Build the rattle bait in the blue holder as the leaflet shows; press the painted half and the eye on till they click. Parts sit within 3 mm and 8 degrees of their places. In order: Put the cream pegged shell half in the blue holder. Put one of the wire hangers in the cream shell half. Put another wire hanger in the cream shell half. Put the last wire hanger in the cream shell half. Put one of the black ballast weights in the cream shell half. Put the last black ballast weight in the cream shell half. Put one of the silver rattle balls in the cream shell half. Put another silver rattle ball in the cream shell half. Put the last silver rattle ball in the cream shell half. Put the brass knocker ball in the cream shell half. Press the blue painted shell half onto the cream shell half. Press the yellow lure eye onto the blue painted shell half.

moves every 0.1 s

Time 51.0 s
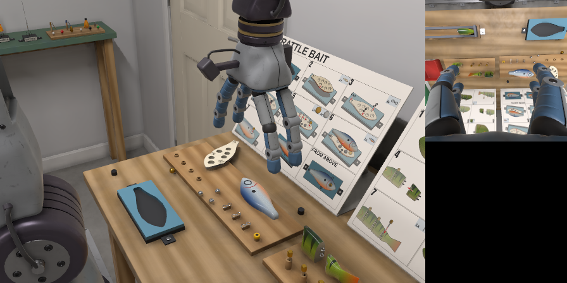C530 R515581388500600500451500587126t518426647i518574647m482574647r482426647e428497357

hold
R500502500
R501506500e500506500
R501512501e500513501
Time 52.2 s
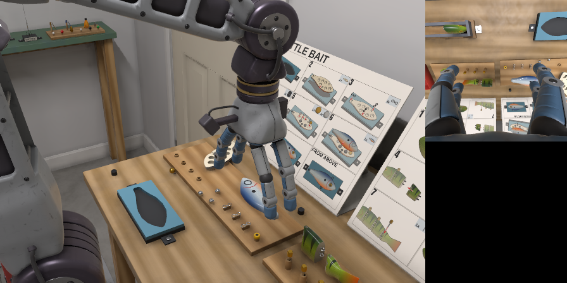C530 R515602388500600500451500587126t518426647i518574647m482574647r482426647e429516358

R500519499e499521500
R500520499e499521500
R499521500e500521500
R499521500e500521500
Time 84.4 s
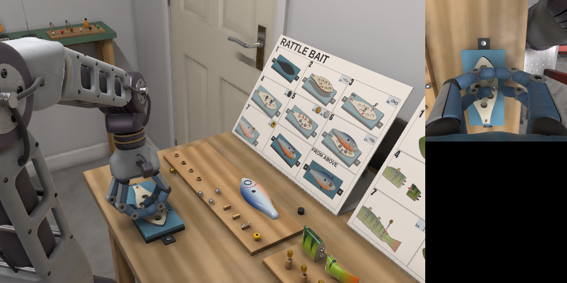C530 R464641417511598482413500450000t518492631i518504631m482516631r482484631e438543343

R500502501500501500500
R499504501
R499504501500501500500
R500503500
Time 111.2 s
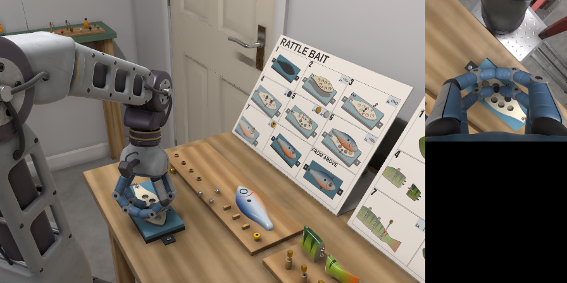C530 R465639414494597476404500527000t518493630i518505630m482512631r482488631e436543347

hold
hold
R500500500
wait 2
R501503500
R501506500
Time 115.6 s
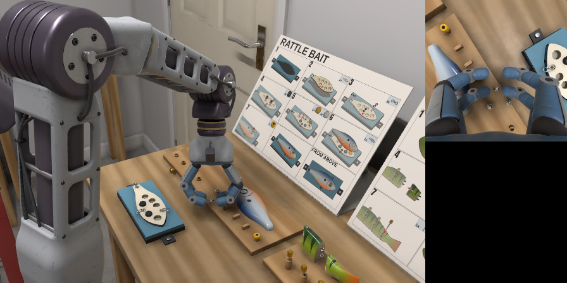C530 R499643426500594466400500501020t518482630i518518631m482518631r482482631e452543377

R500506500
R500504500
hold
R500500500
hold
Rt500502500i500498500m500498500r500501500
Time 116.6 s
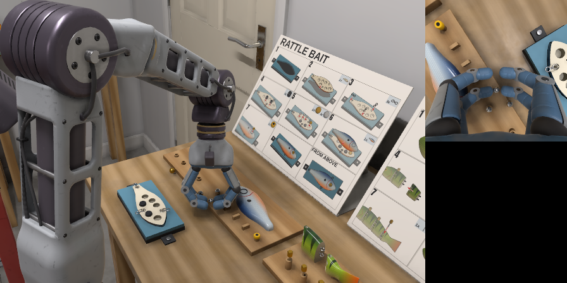C530 R499645426499594466400500501009t518488630i518512631m482515631r482487630e452543377

Ri500495499m500500499r500505500
Rt500503500i500495500r500505500
Rt500503500i500495500r500505500
Rt500504500i500495500r500501500
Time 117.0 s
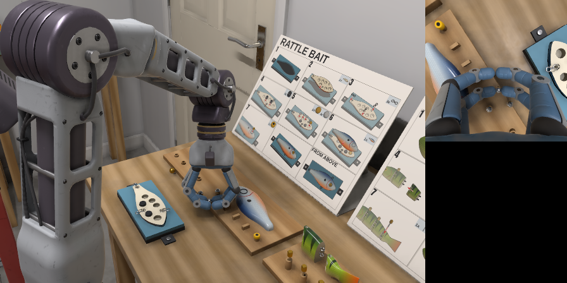C530 R499645426499594466400500501000t518491631i518507631m482517631r482492631e452543377

Rt500504500r500499500
Rt500504500
Rt500500499i500498499m500498499r500503499
Rt500500498i500496497m500496498r500505498
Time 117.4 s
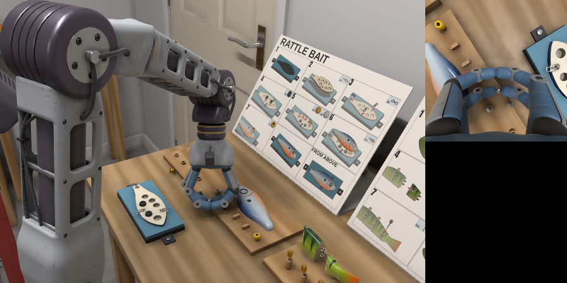C530 R499645426499594466400500501000t518493631i518506631m482516631r482491631e452543377

Rt500501498i500495497m500495498
Ri500496498
hold
R500499500
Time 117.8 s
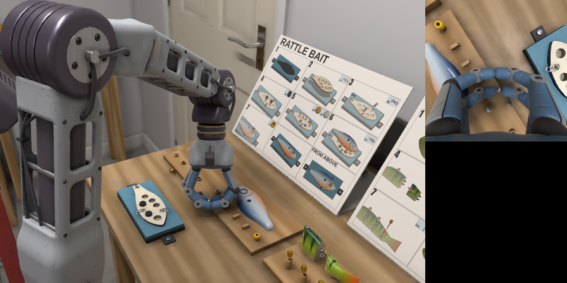C530 R499645426499594466400500501000t518492630i518505630m482516631r482492630e452543377

R500493500
R498486500500501500500
R490482500501504500500
R479481499502506500500
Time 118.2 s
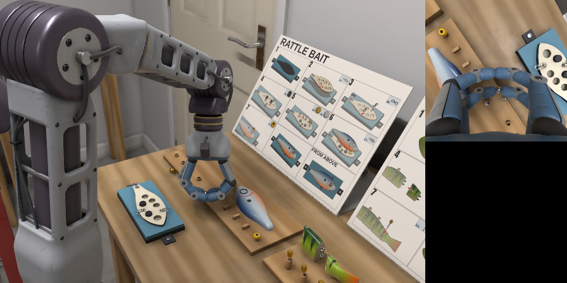C530 R496639426498594467400500505000t518492630i518505630m482516630r482492630e450542375

R467486498503508499500
R458493499504509499500
R454498499504509500500
R455501498504509501500
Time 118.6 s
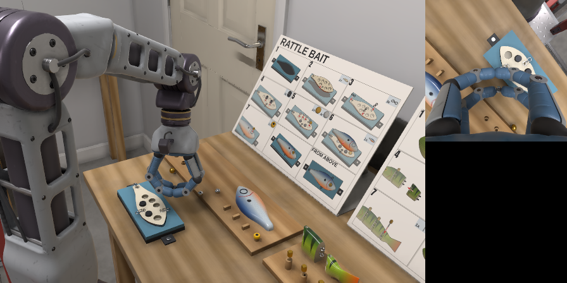C530 R477636426496596473402501518000t518492630i518505630m482516630r482492630e443541364

R461504498503508500500
R469506498502507500500
R482508499502505501500
R493509500
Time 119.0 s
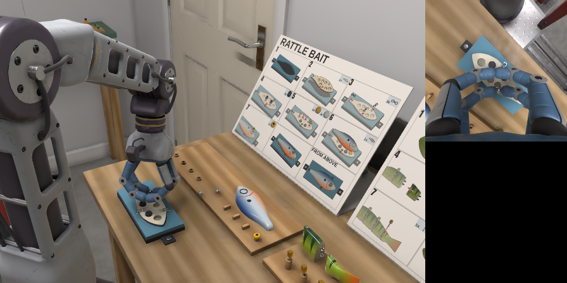C530 R466639425494597477404500526000t518492630i518505630m482516630r482492630e441541358

R498507500
R499504500500501500500
hold
hold
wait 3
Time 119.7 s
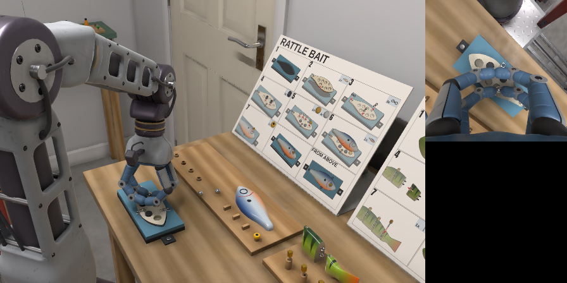C530 R466640425493597477404500527000t518492630i518505630m482516630r482492630e441541358

R502502499
R504505499
R503506499
R501504500
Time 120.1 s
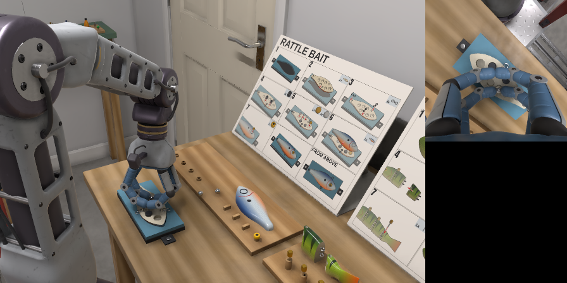C530 R467642425493597476404500527000t518492630i518505630m482516630r482492630e441541359

hold
hold
R500500500
hold
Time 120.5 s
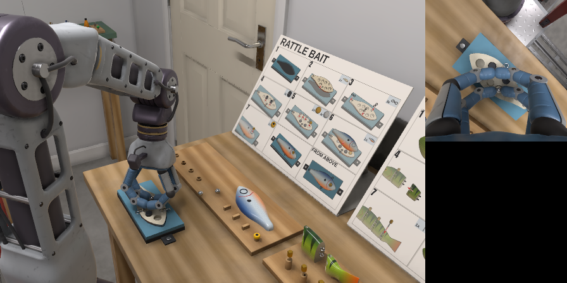C530 R467643425493597477404500527000t518492630i518505630m482516630r482492630e441541359

hold
Rt500499500i500501499m500498499r500500499
Rt500494500i500508500m500501500r500494500
Rt500490501i500512500m500502500r500490500
Rt500491500i500511500m500503500r500491500
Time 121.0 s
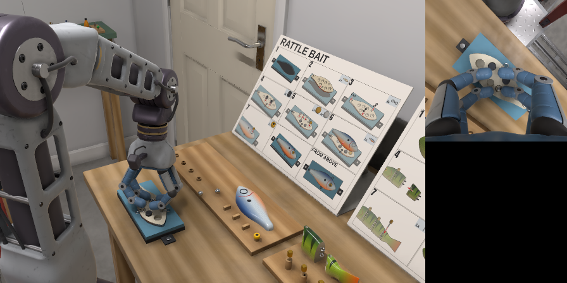C530 R467643425493597477404500527012t518485631i518513630m482517630r482486630e441541359

Rt500495500m500502500
Ri500504500
hold
R500499500
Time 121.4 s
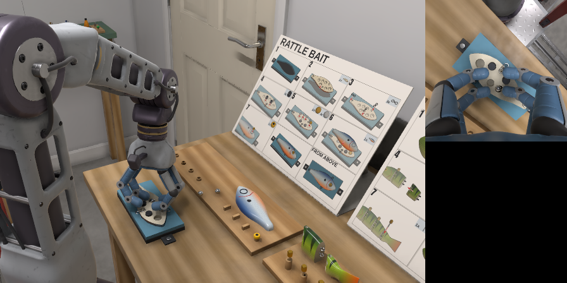C530 R467642425493597477404500527020t518482631i518518630m482518630r482482630e441541359

R503491501499503500500
R507483503498507501500
R515484506496512502500
R523490509495515502500
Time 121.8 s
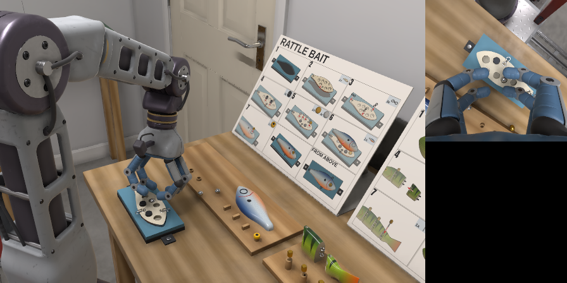C530 R472637427488596474408500540020t518482631i518518630m482518630r482482630e442541361

R527495510495517502500
R527498510495517503500
R527500511495517503500
R528500511495517503500
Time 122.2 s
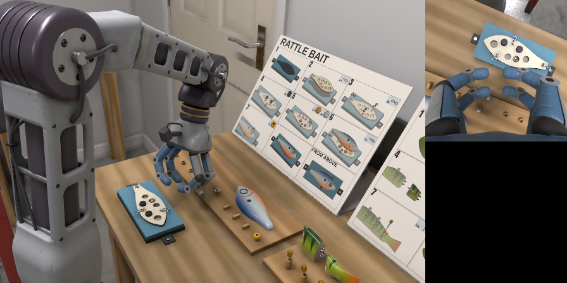C530 R483635431477593471422500562020t518482631i518518630m482518630r482482630e449542373

R528500510496517503500
R527502510496517504500
R527504511497517504500
R526506510497517504500
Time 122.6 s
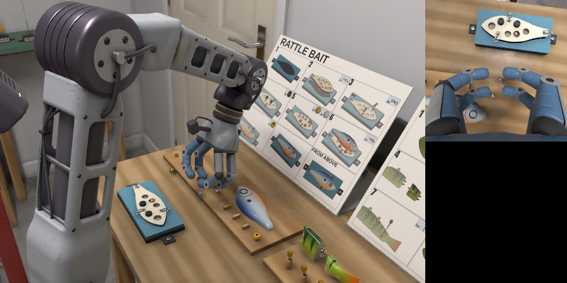C530 R495636436464590474441499580020t518482631i518518630m482518630r482482630e459545384

R517509507498513503500
R508511503498507502500
R503508501499503500500
hold
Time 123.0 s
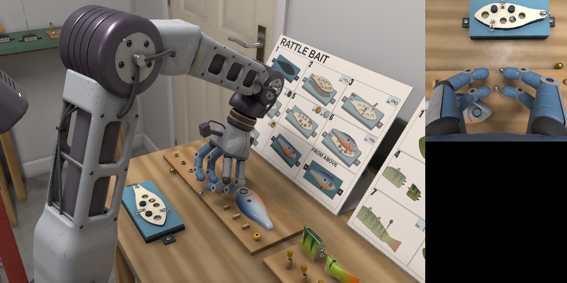C530 R498640437460588476449500586020t518482631i518518630m482518630r482482630e465547388

R500501500
R500501500500500500500
hold
hold
hold
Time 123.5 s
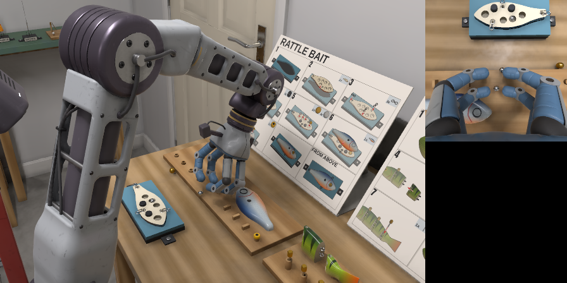C530 R498640437460588476449500586020t518482631i518518630m482518630r482482630e465547388

R500505500
R499509500
R499509500
R500506500
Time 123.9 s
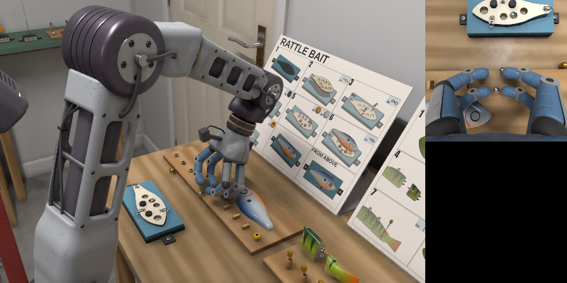C530 R498643437460588476449500586020t518482631i518518630m482518630r482482630e466547389

hold
R500501500
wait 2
Rt500503500i500499500m500498500r500502500
Rt500506500i500495500m500495500r500505500
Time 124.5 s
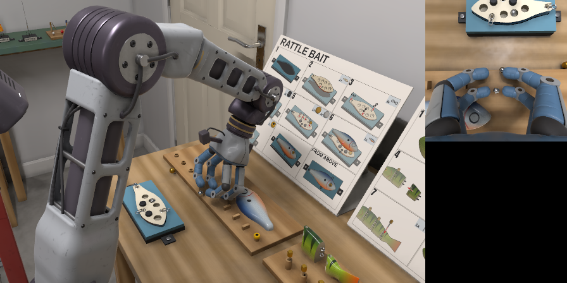C530 R498644437460588476449500586020t518482631i518518630m482518630r482482630e466547389

hold
Rt500504500i500495500m500495500r500505500
Rt500503500i500495500m500495500r500505500
Ri500495500m500495500r500505500
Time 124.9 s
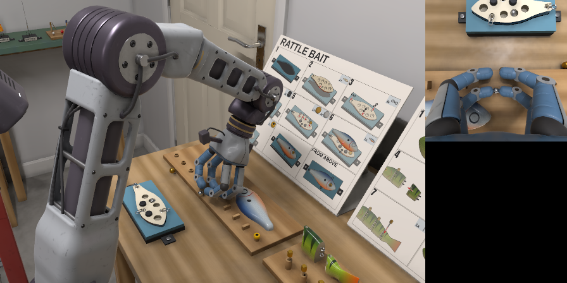C530 R498644437460588476449500586008t518488631i518513630m482512631r482487631e466547389

Rt500503500i500495500m500500499r500499500
Rt500503500i500495500m500501499r500499499
Rt500504500i500495500r500499499
Rt500504500i500496500
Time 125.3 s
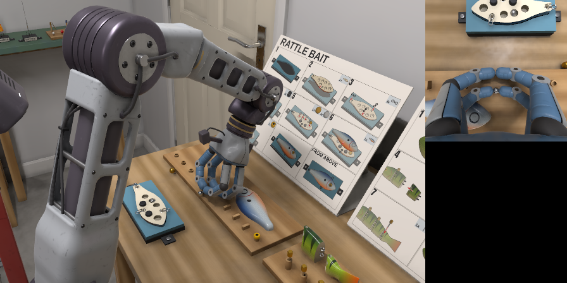C530 R498644437460588476449500586000t518492631i518507630m482513630r482487631e466547389

Rt500502500i500499500
Rt500500499i500497498m500497499r500503499
Rt500500498
Rt500501498i500496498m500496499r500504499
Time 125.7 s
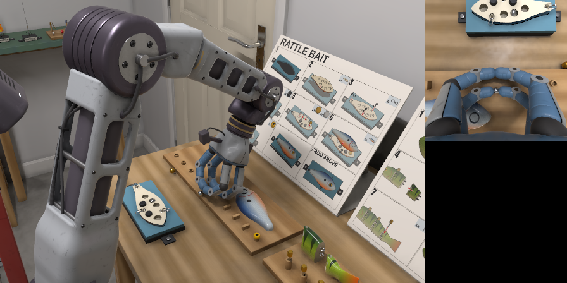C530 R498644437460588476449500586000t518492630i518505630m482512630r482488630e466547389

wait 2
R500499500
R500492500501502500500
R497484499501504499500
R486481494502509497500
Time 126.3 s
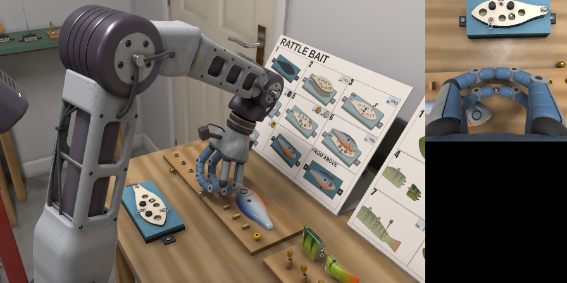C530 R498640437460589478452500588000t518492630i518505630m482512630r482488631e465547387

R474483490502513495500
R466489487502515493500
R462496486502516493500
R460498485503517493500
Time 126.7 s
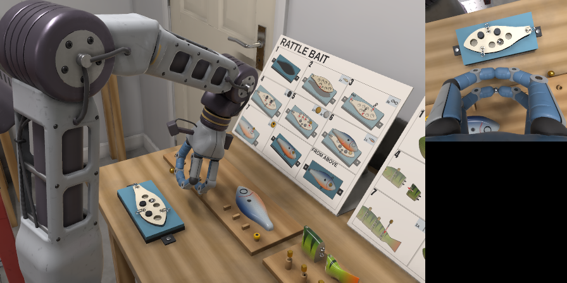C530 R484636432465593489472500596000t518492630i518505630m482512630r482488631e450542372

R460500485502517493500
R462502487501516493500
R466505488500514494500
R478508492500510496500
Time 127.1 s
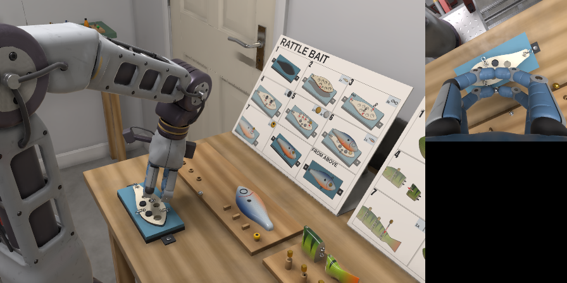C530 R468637427474596498495500600000t518492630i518505630m482511630r482488631e437542354

R490511496501506498500
R497508499
R499503500500501500500
hold
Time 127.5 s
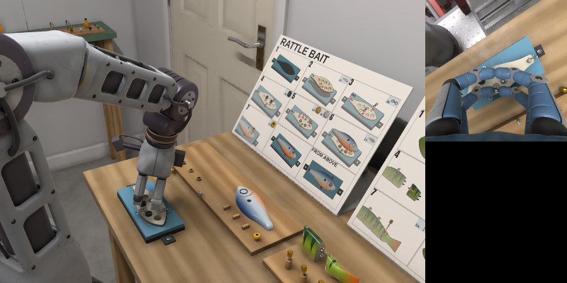C530 R465640426476597500501500600000t518492630i518505630m482511630r482488631e435542351

R500501500
hold
hold
hold
R499502500
